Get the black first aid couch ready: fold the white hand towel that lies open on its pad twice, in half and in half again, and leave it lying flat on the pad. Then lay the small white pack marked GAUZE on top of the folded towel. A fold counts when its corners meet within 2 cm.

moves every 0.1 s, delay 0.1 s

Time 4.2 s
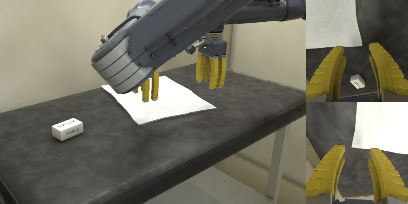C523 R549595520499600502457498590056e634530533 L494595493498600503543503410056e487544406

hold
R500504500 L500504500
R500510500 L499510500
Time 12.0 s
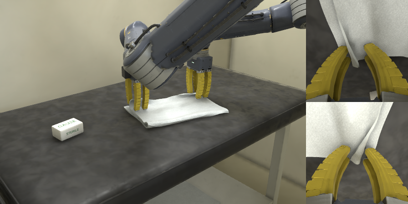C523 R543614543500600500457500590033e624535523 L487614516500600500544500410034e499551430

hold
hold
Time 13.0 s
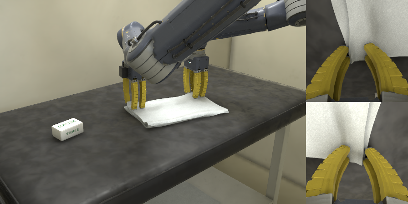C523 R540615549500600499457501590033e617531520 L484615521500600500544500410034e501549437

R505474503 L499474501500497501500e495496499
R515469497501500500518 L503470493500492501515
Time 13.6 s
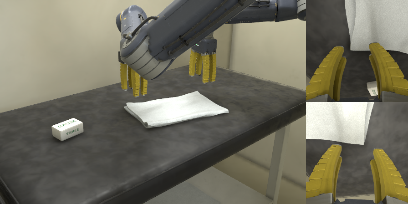C523 R549598549499600501457499590075e634530533 L484602520500600501557501418057e497547434

R552480502 L506497480499472499500
R552483504498500499512 L506498481499469498503
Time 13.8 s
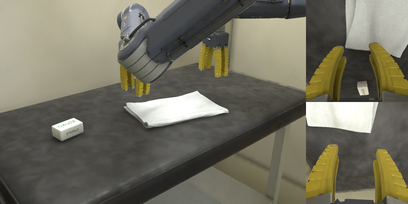C523 R559593549499600501457498590086e646529538 L486601516500600501570501429057e496548430

R553487506 L506498483500469498500e497504482
R553489507499500499510 L504498483500469498500e498504483
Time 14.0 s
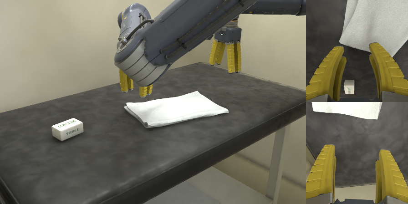C523 R570589549499600501457499590097e657528543 L487600512501600501584500446057e495548426

R552493508 L504499486500469497500
R548496509499500499504 L503499488500469497500
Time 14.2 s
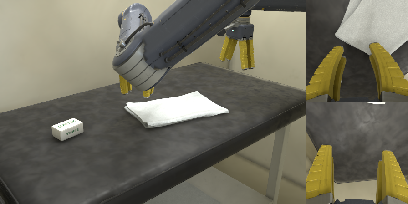C523 R581587551499600501457499590106e668527546 L488600508502600501594499467061e494549422

R536499508 L502500488499469497500
R524500505 L502500490499469497500
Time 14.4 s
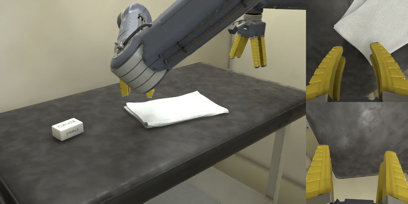C523 R592586553499600501456499590110e678526547 L489600506503600502599497489061e493549419

R512500502 L500500492499470497500e498501491
L500500494499473497500e499501493
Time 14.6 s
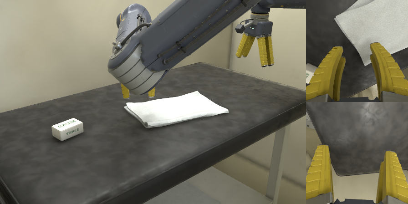C523 R597586554499600501456499590110e683525547 L489600503505600503599495512061e492549416

L500500496499480497500e499500495
L500500498499487498500
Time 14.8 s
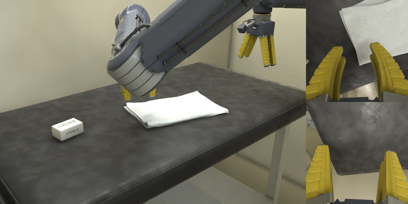C523 R598585554500600500457500590110e684525547 L489599502506600503595493532061e492549415

L500500499500493499500
L500500500500498500500
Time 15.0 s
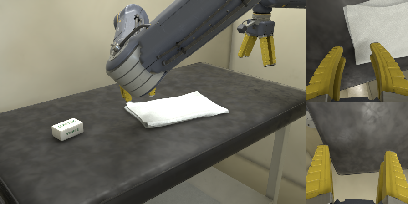C523 R598585554500600500457500590110e684525547 L489599501507600503591492542061e492549414

hold
hold
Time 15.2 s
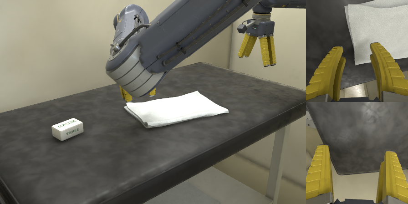C523 R598585554500600500457500590110e684525547 L489599501507600503590492544061e492549414

L503507501
L506515502
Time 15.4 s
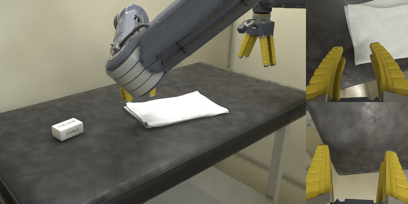C523 R598586554500600500457500590110e684525547 L489599501507600503590492543061e492549414

L507526503
L504533502
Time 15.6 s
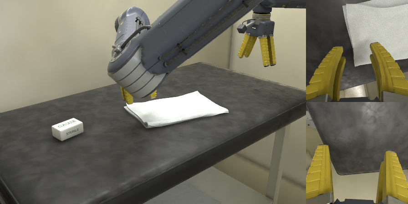C523 R598586554500600500457500590110e684525547 L490602502507600503590492543061e493550414

L502531501
L501524500501500501489e512512500
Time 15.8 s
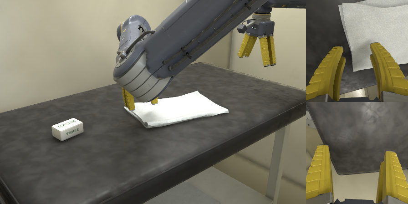C523 R598586554500600500457500590110e684525547 L491609502508600503590492543061e496553415

L499517500
L501514500500500500479
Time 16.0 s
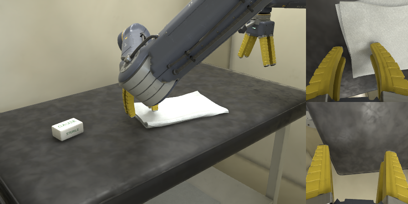C523 R598586554500600500457500590110e684525547 L491614503507600503590492543061e499555415

L501507501
L504505502500500500480
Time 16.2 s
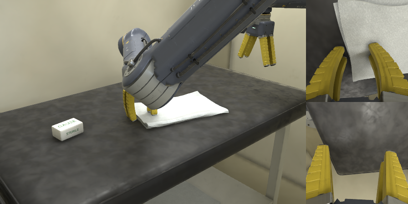C523 R598585554500600500457500590110e684525547 L491617503507600503590492543050e500557415

L505504502
L505504502500500501490
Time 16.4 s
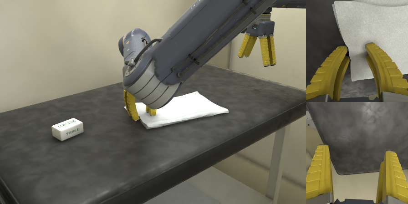C523 R598585554500600500457500590110e684525547 L492617503508600504590492543037e500557416

L504504501500500501490
L505503501500500500490
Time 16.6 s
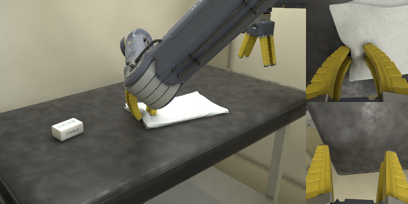C523 R598585554500600500457500590110e684525547 L493617504508600504590492543028e501557416

L505503501499500500490
L505504502499500501490
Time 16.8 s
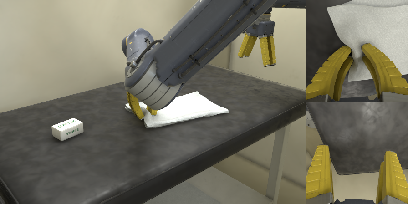C523 R598586554500600500457500590110e684525547 L494617504508600504590491543020e501557416

L505503502
L505503502
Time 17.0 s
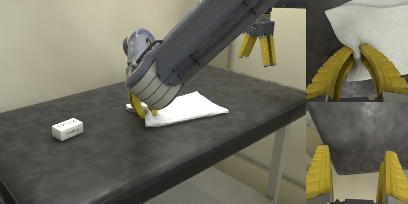C523 R598586554500600500457500590110e684525547 L495618505507600504590492543013e502558417

hold
L504502501500500500497
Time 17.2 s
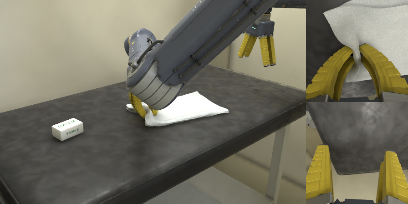C523 R598585554500600500456500590110e684525547 L496618505507600504590492543012e502558417

L503503500
L502503500
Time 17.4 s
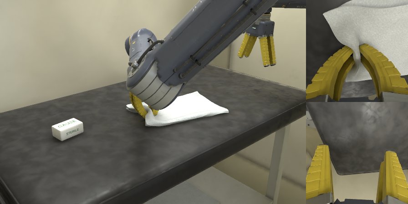C523 R598585554500600500457500590110e684525547 L496618505507600504590492543010e502558417

hold
hold
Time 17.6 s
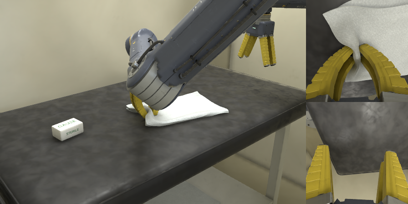C523 R598585554500600500457500590110e684525547 L496618505507600504590492543010e502558417

L505495501499500500500
L508487503499500501500
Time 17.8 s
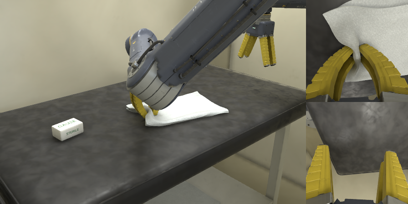C523 R598585554500600500457500590110e684525547 L496617505507600504590492543010e502558417

L512478506499500503500
L515471507498500504500
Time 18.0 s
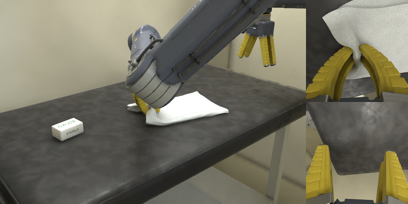C523 R598586554500600500457500590110e684525547 L499614506506600503590494543011e501557418

R500500501 L522464511497500505500e497491520
L528461514496500507500e498489528
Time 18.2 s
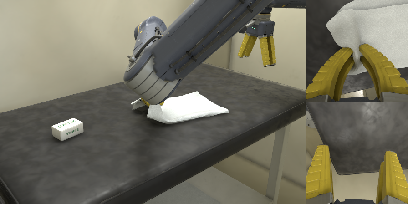C523 R598586554500600500457500590110e684525547 L502607508502600502590497543011e500556420

L534466517495500508500e501488535
L535474517495500509500
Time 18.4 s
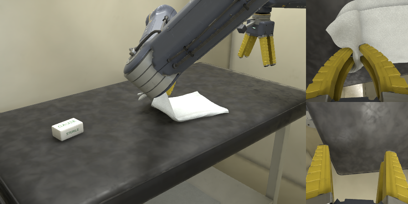C523 R598586554500600500456500590110e684525547 L509599511496600499590504543011e500554425

L530484515496500507500
L521491511497500505500
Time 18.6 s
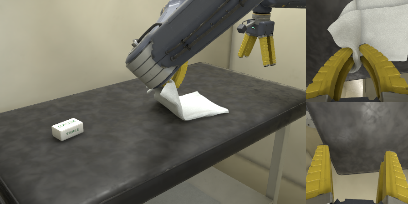C523 R598586554500600500456500590110e684525547 L516595514490599496590511543011e501551432

L510496505
L503498502
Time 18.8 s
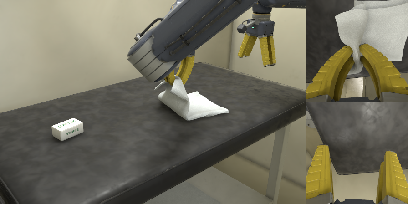C523 R598586554500600500457500590110e684525547 L520593516487599494589514543011e502549438

R500500499 L500500500499500500500
hold
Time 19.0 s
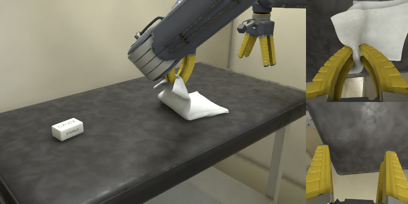C523 R598585554500600500456500590110e684525547 L520593516487599494589514543011e502549439

hold
R500500500
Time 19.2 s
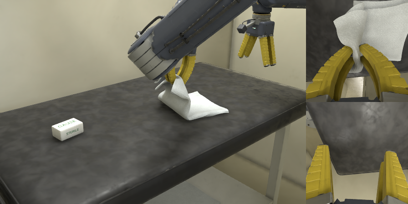C523 R598586554500600500457500590110e684525547 L520593516487599493589515543011e502549439

L500500500
hold
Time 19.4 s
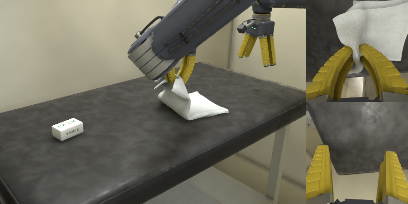C523 R598586554500600500457500590110e684525547 L520593516487599493589515543011e502549439

hold
hold
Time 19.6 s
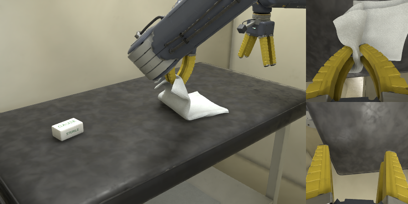C523 R598586554500600500457500590110e684525547 L520593516487599493589515543011e502549439

L507501503499500501500
L515503507498500504500
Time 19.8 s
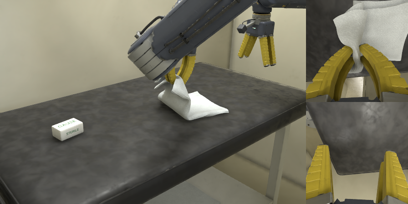C523 R598586554500600500457500590110e684525547 L520593516487599493589515543011e502549439

L526508513497500507500e512495526
L532514516496500508500e518495532
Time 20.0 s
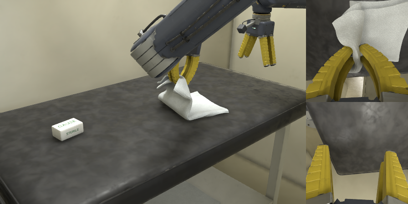C523 R598586554500600500457500590110e684525547 L524594518483598492588519543011e503548442

L532521516496500508500
L529525514497500507500
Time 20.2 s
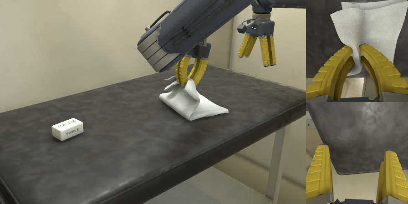C523 R598586554500600500457500590110e684525547 L531598522477597489587526542011e507547449

L522525510498500505500
L516523507499500504500
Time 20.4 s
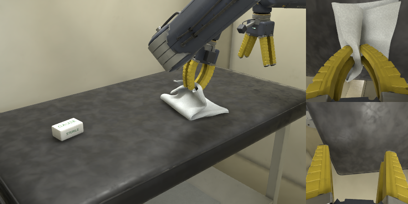C523 R598586554500600500457500590110e684525547 L537603525472595486586531541011e513548455

L510520504499500503500
L507516503500501502540
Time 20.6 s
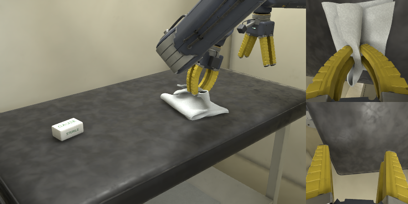C523 R598586554500600500457500590110e684525547 L540608526470594485585534541011e518550457

L503508502500500500540
L502501500500500500540
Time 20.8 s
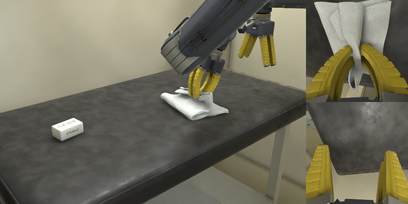C523 R598586554500600500457500590110e684525547 L541611526469594485585535541011e521552458

L500497500501500500540
L499496500501500500540
